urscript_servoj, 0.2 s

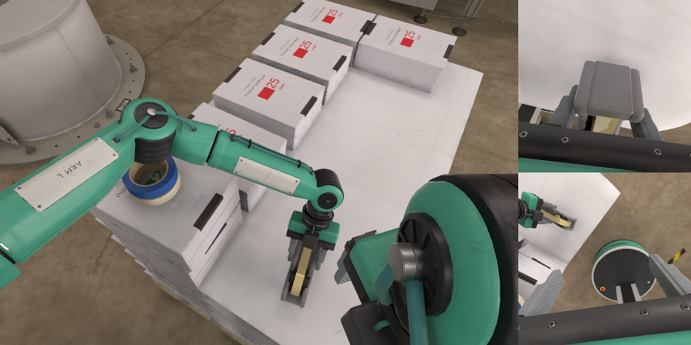R joints 108 3 -73 71 -78 112 -107, 573 75 1097, 0 0 -100, 0 -100 0, 110. L joints 80 43 -103 70 116 -74 73, 635 291 658, -26 -36 -90, 81 -59 0, 58. Torso joints 481. Camera 463 63 1434, 15 54 -83, 96 -29 -1
servoj([1.8778, 0.0458, -1.2777, 1.2387, -1.3661, 1.9509, -1.8649]) # right
rq_move(0) # right
servoj([1.3928, 0.7508, -1.7946, 1.2238, 2.0295, -1.2935, 1.2814]) # left
rq_move(121) # left
set_torso([0.481])

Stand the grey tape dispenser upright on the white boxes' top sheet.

servoj([1.8779, 0.0465, -1.2774, 1.2407, -1.3659, 1.9507, -1.8636]) # right
servoj([1.3699, 0.7444, -1.7950, 1.2238, 2.0172, -1.2863, 1.2494]) # left
rq_move(144) # left
